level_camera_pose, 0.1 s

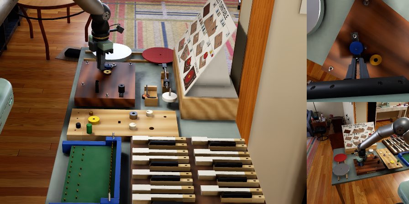R -172 847 1685, -1 100 0, 62 0 -79, 7. Base. Camera 1673, 2 51 86, 100 -5 0
R457712671499600500562500421007 B500500500

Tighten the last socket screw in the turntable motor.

R457712672500600500515501401000
